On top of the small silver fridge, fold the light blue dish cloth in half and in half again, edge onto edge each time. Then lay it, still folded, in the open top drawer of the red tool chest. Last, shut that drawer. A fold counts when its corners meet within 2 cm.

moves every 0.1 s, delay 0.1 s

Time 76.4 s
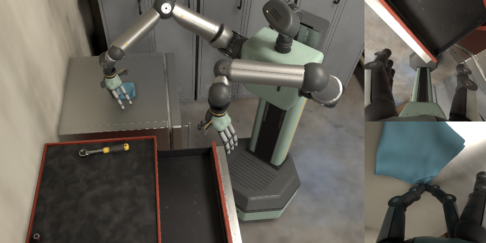C551 R407831566500600499570499428000t500492644i523597634m500502646r477595635e474722594 L522775459500600500424500565126t500576645i523426647m500426647r477426647e597705466

R502499500t500508496i500497502m500486492r500497502
R502497500t500494500i500504497m500504498r500504497
R502496501t500483501i500510492m500521501r500511492
R502494501t500479501i500509492m500525501r500511491
R502488500500501500500t500482501
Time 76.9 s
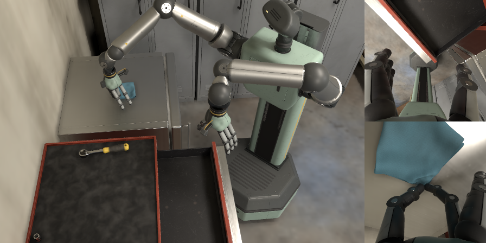C551 R407830567501600499570499428011t500484644i523599633m500513646r477598633e474722594 L522775459500600500424500565126t500576645i523426647m500426647r477426647e597705466

R502480500500503500500
R502480502500511500500r500504496
R504488505500522500500r500503497
R504495506500529500500i500504496
R505498506500531500500
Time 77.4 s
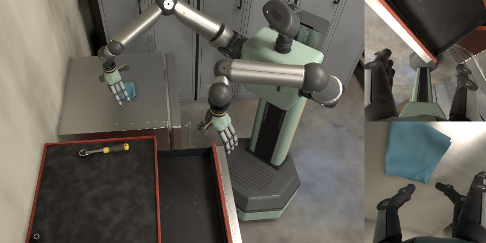C551 R408823568500600499551499414041t500470645i523598633m500529647r477600632e476720598 L522775459500600500424500565126t500576645i523426647m500426647r477426647e597705466

R505497506500532500500r500503498
R505497506500531499500
R505497506500531499500i500506494r500503497
R505498506500531500500
R505498506500530500500
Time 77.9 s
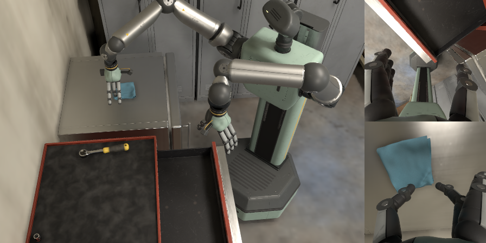C551 R409823571500600499500499400042t500470645i523598633m500529647r477601630e475722604 L522775459500600500424500565126t500576645i523426647m500426647r477426647e597705466

R505498506500529500500i500504496
R504498504500525500500
R504498504500520499500
R503498502500512500500
R502499501500505500500
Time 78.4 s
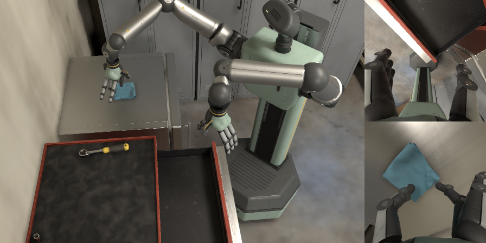C551 R411822574500600499450499414042t500470645i523599633m500529647r477603629e475725610 L522775459500600500424500565126t500576645i523426647m500426647r477426647e597705466

Ri500504496
hold
hold
R502504501501499500500
R504511503501499501500i500504496
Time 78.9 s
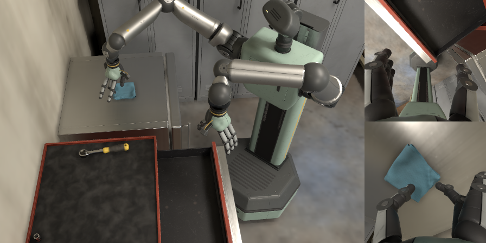C551 R411823574500600499448499415042t500470645i523598633m500529647r477603629e475725610 L522775459500600500424500565126t500576645i523426647m500426647r477426647e597705466

R504514503
R502513502
R501509501
R502505500i500504496
R502503500
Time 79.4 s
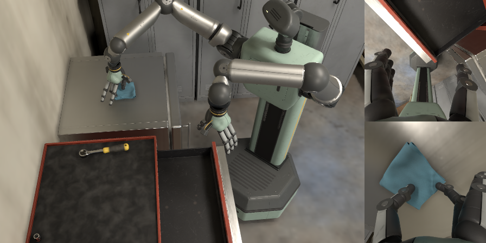C551 R412829575499600500448499414042t500470645i523598633m500529647r477603629e474728611 L522775459500600500424500565126t500576645i523426647m500426647r477426647e597705466

R502502500
R501502500
R501502500i500504496
R502502501
Rm500501500
hold
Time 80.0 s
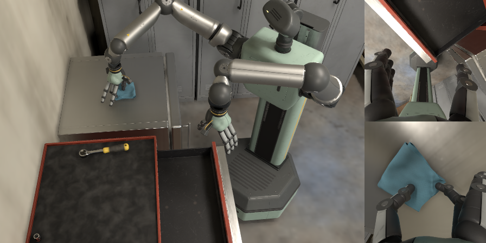C551 R412831574499600499448499414041t500469645i523597634m500528646r477603629e473729612 L522775459500600500424500565126t500576645i523426647m500426647r477426647e597705466

Ri500504496
Rt500501500i500505495
R502502502t500504500m500497501
R502502503t500505500m500496501
R503502504t500505500
R504502504501500499500t500505500m500495500
R504502504t500505500m500495500
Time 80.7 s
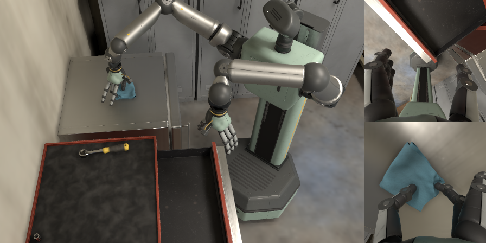C551 R412831575499600499448499414035t500473645i523598633m500526647r477603629e474729612 L522775459500600500424500565126t500576645i523426647m500426647r477426647e597705466

R503503504t500505500m500495500
R504503505t500505500m500495500
R504502505t500505500
R504502504t500505500m500496500
R504503504t500504500m500496500
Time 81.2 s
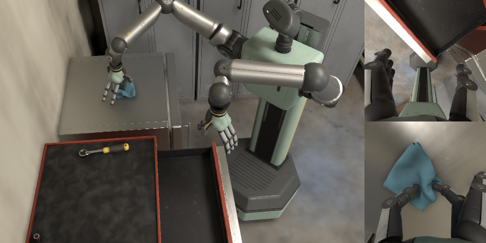C551 R413831577500600500448499414022t500481645i523598633m500521646r477603629e474729614 L522775459500600500424500565126t500576645i523426647m500426647r477426647e597705466

R504502504500500500500t500504500
R504502505t500504500m500497501
R504503505t500504501m500497501
R504502504t500504501m500497501
Rt500504501m500496501
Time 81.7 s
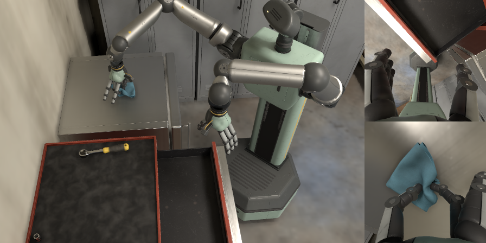C551 R414831578499600499449499414012t500487645i523598633m500517646r477603629e475729616 L522775459500600500424500565126t500576645i523426647m500426647r477426647e597705466

R503503503t500504500m500496500
Rt500505500m500496500
Rt500505500m500496500
Rt500505500m500496500
Rt500505500m500501501
Rt500503499m500497499
R502501501t500508496i500503498m500488495r500496503
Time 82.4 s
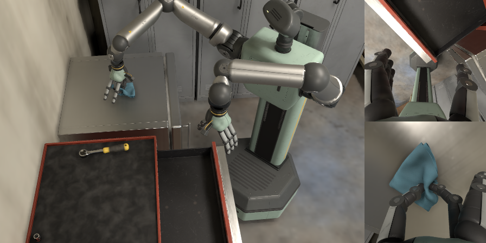C551 R414830579499600499448499414003t500493646i523598633m500514647r477603629e475729616 L522775459500600500424500565126t500576645i523426647m500426647r477426647e597705466

R502489501500499500500t500513493i500499500m500479491r500494505
R504474500t500515492i500496503m500476489r500494505
R507462497498497502500i500494505r500494505
R509458495496495503500i500493505r500494505
R510458494495494503500i500493505r500493505
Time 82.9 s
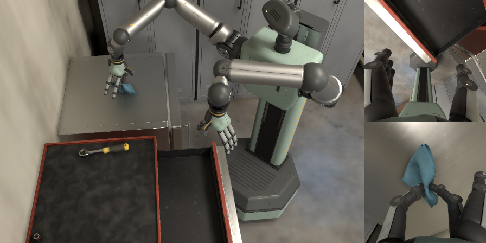C551 R416819578498600497452496413002t500493645i523595636m500513646r477595635e478725619 L522775459500600500424500565126t500576645i523426647m500426647r477426647e597705466

R510459494495494503500i500494504r500493504
R510462494496494503500i500494504r500493504
R509467494496495503500r500493504
R507480496497497502500r500493504
R503492499r500493504
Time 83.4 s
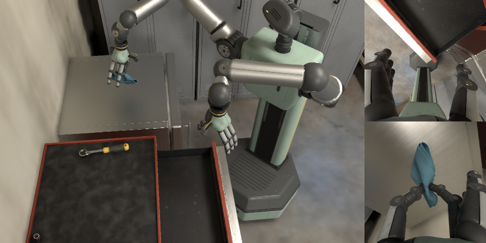C551 R420799574492599488461486409002t500493645i523586642m500513646r477585641e487718626 L522775459500600500424500565126t500576645i523426647m500426647r477426647e597705466

Rr500494503
Rr500495502
hold
hold
R503497500500499500500
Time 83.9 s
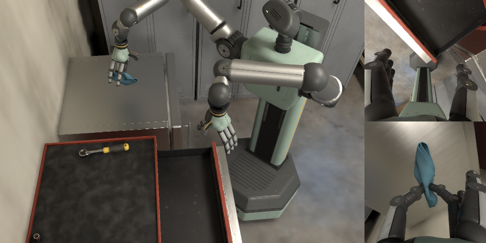C551 R420799574493599487462486409002t500493645i523585642m500513646r477577645e488718626 L522775459500600500424500565126t500576645i523426647m500426647r477426647e597705466

R503495499
hold
hold
R501499500
hold
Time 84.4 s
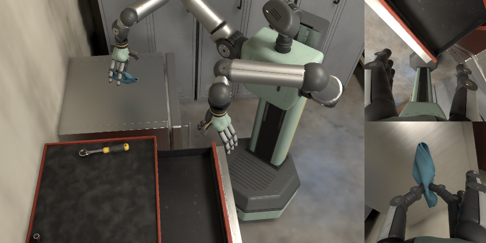C551 R420798574493599487462486408002t500493645i523585643m500513646r477577645e488717626 L522775459500600500424500565126t500576645i523426647m500426647r477426647e597705466

R503499499 L503500499500501501500t500498500i500502500m500502500r500502500
R508498493495498500500 L509501495498503504500t500495500i500505500m500505500r500505500e517497490
R514497487490496498500 L517503491497506507500t500492500i500508500m500508500r500508500e533495481
R519496484487494497500 L523504489496508510500t500490500i500510500m500510500r500510500e543502471
R522497481485493497500e502520522 L525506486496510512500t500490500i500511500m500511500r500511500
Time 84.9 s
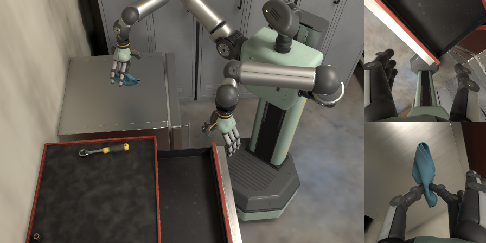C551 R424798570496597477466477409002t500494645i523585643m500513646r477577645e489720630 L526776456493600497428497570119t500570645i523433647m500433647r477433647e605703461

R522498479484494497500 L525507484496511513500t500491500i500511500m500511500r500511500
R521499479484494496500 L525506485495511513500t500493500i500511500m500511500r500511500
R521499480484493496500 L525506485495510513500t500494500i500511500m500511500r500511500
R521499480484493496500 L525506485496510512500t500494500i500511500m500511500r500511500
R521498479484493496500 L525507485496510512500t500493500i500511500m500511500r500511500
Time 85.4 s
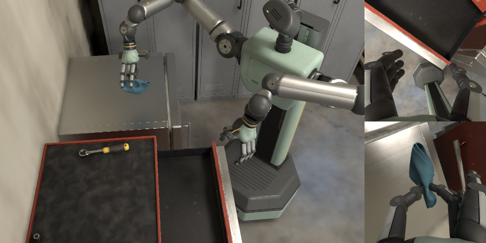C551 R437797557508585447475450417002t500494645i523585643m500513646r477577645e490738645 L540780447466594492447488584089t500557646i523451647m500451647r477451647e639712443

R522498479484493496500 L525507485495510513500t500492499i500511500m500511500r500511500
R523498477484493497500 L525507485495511513500t500491499i500512500m500512500r500512500
R525498475486493497500 L525507485495511512500t500490500i500512500m500512500r500512500
R529495470490494499500 L525510485496510512500t500490500i500512500m500512500r500512500
R533493464495496501500 L523515485496510512500t500490500i500512500m500512500r500512500
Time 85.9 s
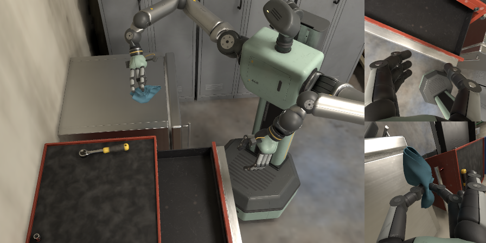C551 R448796544520569430481433429001t500494645i523585643m500513646r477577645e491748650 L551783440445583492466487593064t500548645i523466647m500466647r477466647e662726438

R536492461499497503500 L518529489497507508500t500490500i500506500m500506500r500506500e535536500
R536491461501497504500 L511542494498504505500t500490500i500506500m500506500r500506500e520529499
R534491462501497504500 L505548498t500489500
R534491462501497504500 L503549500t500488500
R534491463501497504500 L502548501t500497499i500503499m500503499r500503499
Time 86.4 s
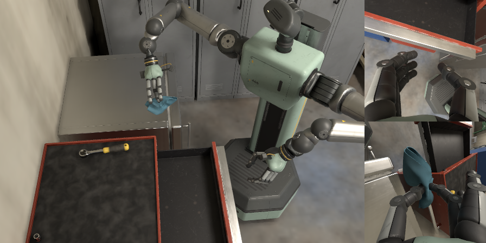C551 R467792523520569431490431428001t500494645i523585643m500513646r477577645e482757644 L557803436436576494476487596040t500534645i523476647m500476647r477476647e678744437

R535491463501497504500e461547437 L503545501t500491497i500506498m500506498r500506498
R535491462502497504500e469524437 L503538501t500498500i500500499m500500499r500500499
R536490461502498504500e476500442 L502529501t500496500i500498500m500498500r500498500
R536490462502498504500e481486446 L502515501i500499500m500499500r500499500
R534492461503497504500e485480445 L502504501t500491497i500504499m500504499r500504499
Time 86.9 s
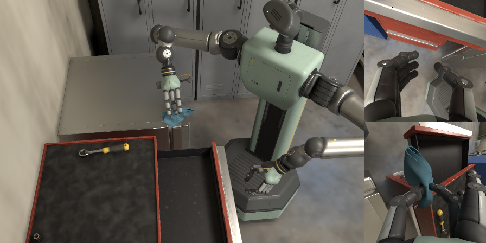C551 R488787500518573434499433425002t500494645i523585643m500513646r477577645e463771608 L558824436436576494476487596031t500526644i523478646m500478646r477478646e678753435

R526495457504498504500e490475443 Lt500498501i500499501m500499501r500499501
R517499453506499504500e496469440 Lt500496499i500501500m500501500r500501500
R509502451508499504500e502464441 Lt500502501i500497501m500497501r500497501
R503504453509500504500e508461446 L501500501t500502501
R500504460508501504500e511464456
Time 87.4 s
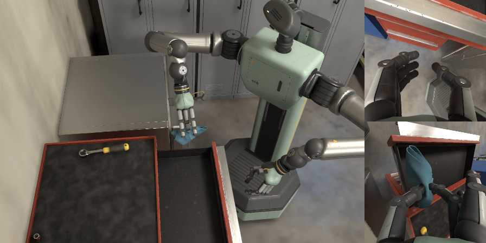C551 R496787477514582444505443418001t500494645i523585643m500513646r477577645e461758582 L558824436436576494476487596026t500523644i523479646m500479646r477479646e678753435

R500503469506501503500e512470467
R500501484e508484481
R499500496500500501500
hold
hold
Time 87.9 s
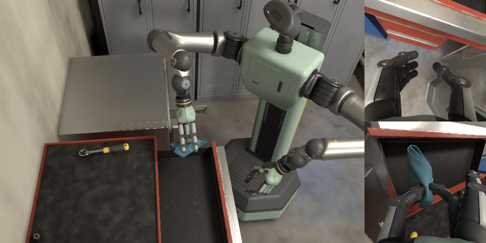C551 R496788466510586451507450414001t500494645i523585643m500513646r477577645e466745568 L558824436436576494476487596029t500525645i523477646m500477646r477477646e678754435

hold
R501499501
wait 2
L500498502
hold
L500499501
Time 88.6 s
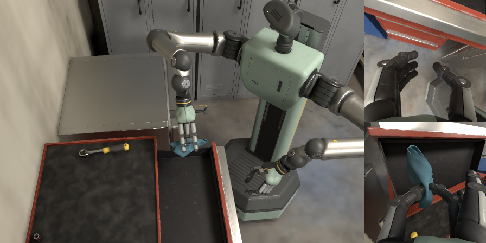C551 R496788466510586450507449414001t500494645i523585643m500513646r477577645e466746568 L558824436436576494476487596029t500525645i523477646m500477646r477477646e678754435

hold
R501505496503500501500e503496491
R501517488507500502500e509486480
R502526480510501503500e516480468
R503531477512501504500e522478460
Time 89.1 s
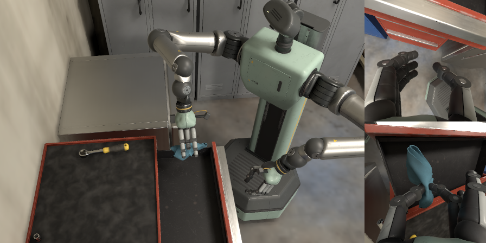C551 R496795461508591458507458410001t500494645i523585643m500513646r477577645e470740560 L558824436436576494476487596029t500525645i523477646m500477646r477477646e678754435

R503531476511501504500e524482459
R502529475507501503500e523489462
R502526475503500502500e518501467
R502524474500500501500e513510472
R502522474498500500500
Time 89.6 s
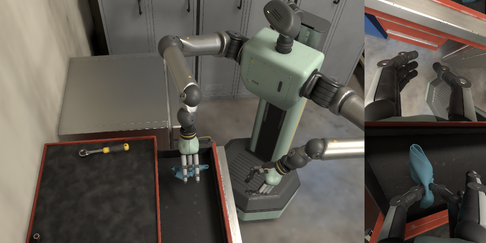C551 R497812446503595470508470405001t500494645i523585643m500513646r477577645e480737541 L558824436436576494476487596029t500525645i523477646m500477646r477477646e678754435

R502518475
R502517477498500500500
R502514479
R502513480498500500500
R502513482498500500500
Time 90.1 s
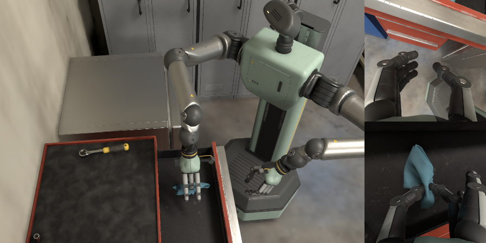C551 R498820434503595468508468406001t500494645i523585643m500513646r477577645e485742532 L558824436436576494476487596029t500525645i523477646m500477646r477477646e678754435

R501512484
R501509487
R501506492
hold
hold
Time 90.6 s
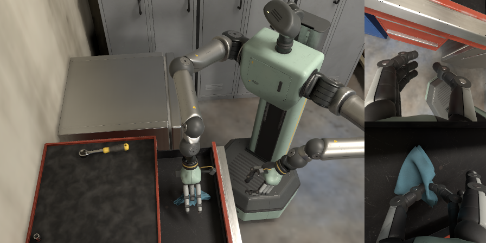C551 R499826426503594467508467406001t500494645i523585643m500513646r477577645e490747525 L558824436436576494476487596029t500525645i523477646m500477646r477477646e678754435

R500499502499500500500
R500499501
hold
hold
hold
R499499503
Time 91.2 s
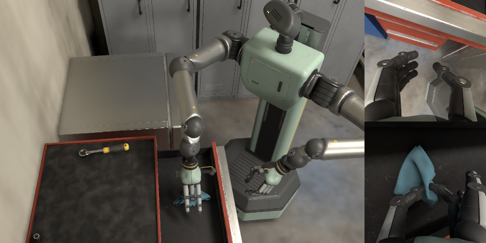C551 R499826426503594466508466406001t500494645i523585643m500513646r477577645e490747525 L558824436436576494476487596029t500525645i523477646m500477646r477477646e678754435

hold
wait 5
Rt500509495i500503498m500482492r500504498
Rt500494498i500508494m500497497r500513493
Rt500480500i500512491m500512500r500519489
Rt500478500i500511492m500516501r500517489
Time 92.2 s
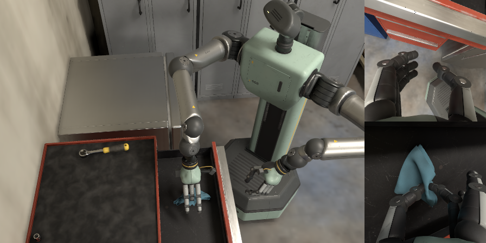C551 R499826427503594466508466406002t500492645i523587641m500512646r477581643e490747525 L558824436436576494476487596029t500525645i523477646m500477646r477477646e678754435

Rt500479501i500512491m500517502r500512492
Rt500489500m500509501r500508494
Rt500496500m500503500r500506495
hold
hold
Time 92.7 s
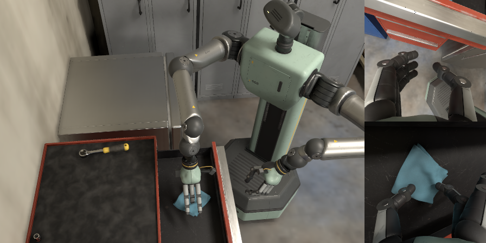C551 R499826427503594466508466406040t500470645i523603629m500528647r477601630e490747525 L558824436436576494476487596029t500525645i523477646m500477646r477477646e678754435

R500498501
R500495501
R500493502
R500485504
R500475507
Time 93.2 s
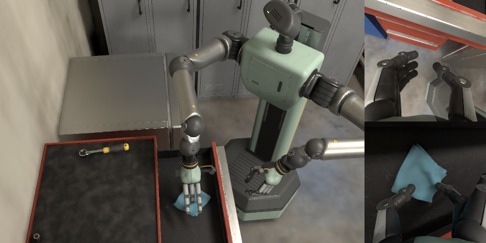C551 R499824427503594466508466406040t500470645i523603629m500528647r477603629e490746526 L558824436436576494476487596029t500525645i523477646m500477646r477477646e678754435

R500470509
R499471509
R499479506
R500491503
hold
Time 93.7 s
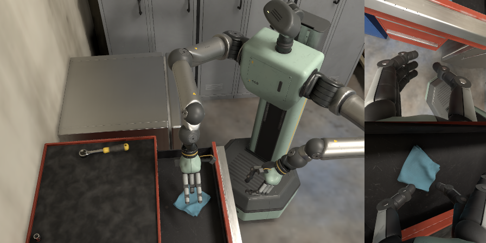C551 R499811430503594466508466407040t500470645i523603629m500528647r477603629e489740529 L558824436436576494476487596029t500525645i523477646m500477646r477477646e678754435

L500499501
R500499502
R502491510
R505480520
R508470530
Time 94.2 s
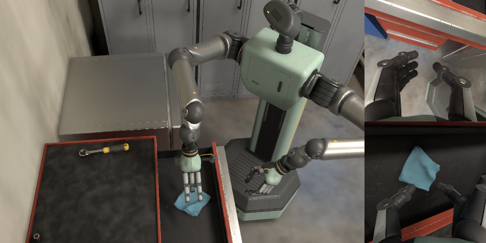C551 R499808432503594466508466406040t500470645i523603629m500528647r477603629e487737532 L558824436436576494476487596029t500525645i523477646m500477646r477477646e678754435

R510465536e491474527
R512467540500501503500e495468531 L494499501
R513472544500501506500e499466533 L485499500
R514479547500502509500e502468532 L479499500
R515484549500502512500e508466530 L478499500
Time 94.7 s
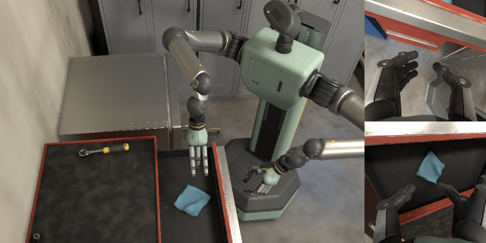C551 R505792452496594465509465407040t500470645i523603629m500528647r477603629e484721550 L554824436436576494476487596029t500525645i523477646m500477646r477477646e672751432

R516487549499502514500e515463529 L478499500e473489492
R516488548499503514500e518465526 L477499499e472489493
R513489542500502512500e520470521 L472499499
R510492534500502509500e521474517 L466500499
R506495521500501505500e514485510 L461497498
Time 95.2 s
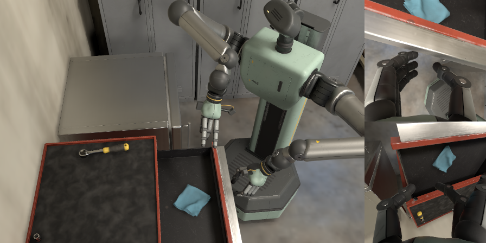C551 R512786475474589463514466407040t500470645i523603629m500528647r477603629e491706562 L543825435436577494476487596029t500525645i523477646m500477646r477477646e660747429

L457494497
R499499502501500500500 L458495497i500502500
L460495498
R501499502 L462495498
L462495498
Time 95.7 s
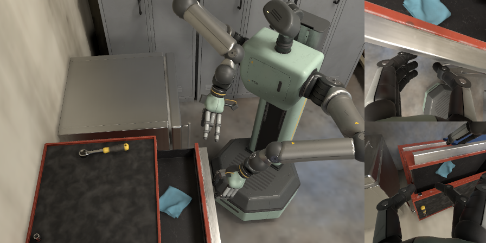C551 R513785480470588464514467407040t500470645i523603629m500528647r477603629e495702565 L522825433436577495476487596029t500525645i523476647m500477646r477477646e638744427

L462495498i500502499
L461495498
L462496497
L463496498i500502499
L469495498
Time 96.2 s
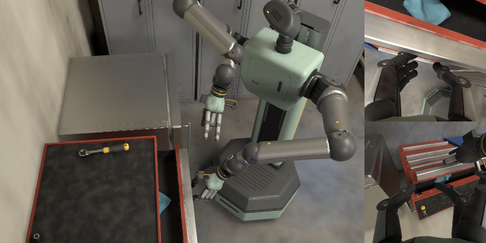C551 R513785480470588464514467407040t500470645i523603629m500528647r477603629e495702565 L501825431436577495476486596030t500525645i523477647m500477646r477477646e619745429

L476495499
L487496500i500502499
L496496500
hold
Li500503499
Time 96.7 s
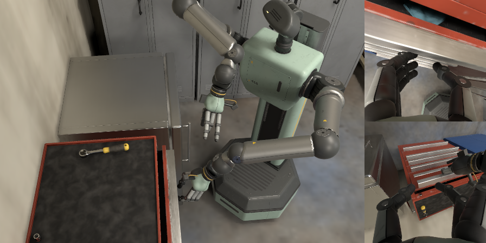C551 R513785480470588464514467407040t500470645i523603629m500528647r477603629e495702565 L490825430436577495476486596030t500525645i523476647m500477646r477477646e609746431

hold
hold
hold
L503496501i500503499e500496501
L505494501
L505493502498500501500
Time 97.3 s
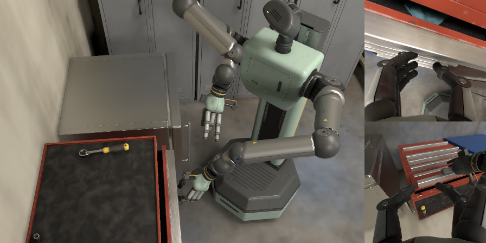C551 R513785480470588464514467407040t500470645i523603629m500528647r477603629e495702565 L491824430436576494476487596030t500525645i523477647m500477646r477477646e610744431

L503492502
L501493502i500503499
L498495501
L496495501
R501499501 L494496501
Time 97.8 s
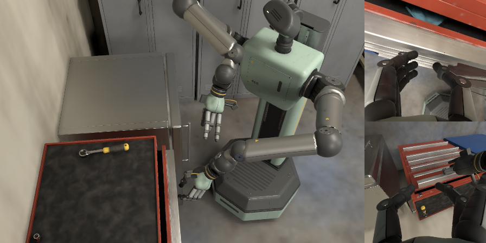C551 R513785480470588464514467407040t500470645i523603629m500528647r477603629e495702565 L491822430436576494476488596030t500525645i523477647m500477646r477477646e610743432

L494496501
L494496501
L494496500
L494496500
L494496501
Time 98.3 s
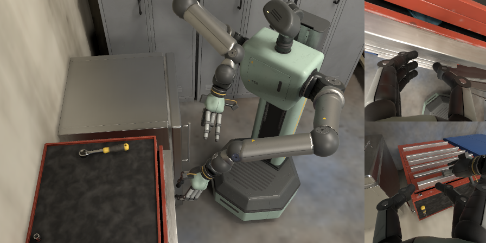C551 R513785480470588464514467407040t500470645i523603629m500528647r477603629e495702565 L488822430436576494476487596030t500525645i523477647m500477646r477477646e607744433

L494495501
L494495500
L494496500i500503498
L495496501
L497501501i500499500
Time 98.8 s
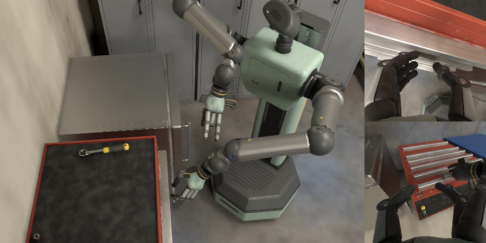C551 R513785480470588464514467407040t500470645i523603629m500528647r477603629e495702565 L484821430435576494476488596030t500525645i523480645m500477646r477477646e604744434

L496502500
L496501500
L496500500i500498501
L496499501
L494499501
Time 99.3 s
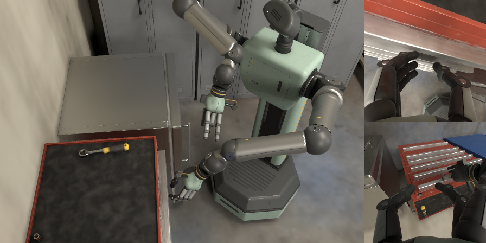C551 R513785480470588464514467407040t500470645i523603629m500528647r477603629e495702565 L483821429435576493476488596030t500525645i523479645m500477646r477477646e602744434

L492499500
L500500501500500500500i500497502
R499500501 L500499501
Li500497502
L499499502500501500500i500497502
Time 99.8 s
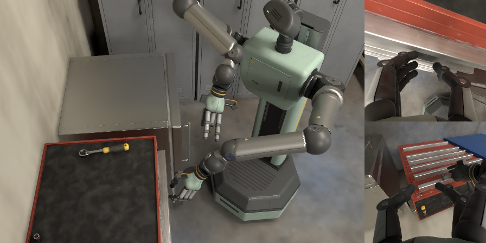C551 R513785480470588464514467407040t500470645i523603629m500528647r477603629e495702565 L483821429436576493475488596030t500525645i523478646m500477646r477477646e602745434

R501499501
hold
L500499501
L510497502500501500500
L522495503
L534494504i500500499
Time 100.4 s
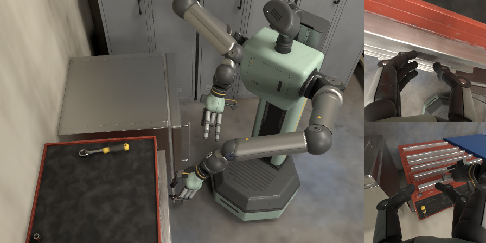C551 R513785480470588464514467407040t500470645i523603629m500528647r477603629e495702565 L484821429435576493476488596030t500525645i523476648m500477646r477477646e604744434

L540492504501501500500i500501499
R501499501 L539492503
L536493503i500501500
L530494503
L523495503
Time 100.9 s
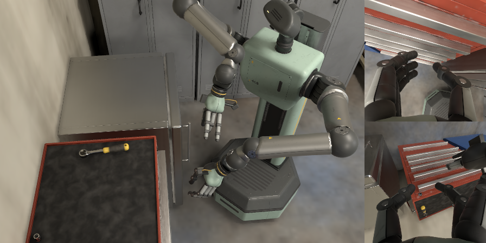C551 R513785480470588464514467407040t500470645i523603629m500528647r477603629e495702565 L505817431435576494477487596030t500525645i523476647m500477646r477477646e626741429

L512497503
R501499501 L504499502
hold
hold
hold
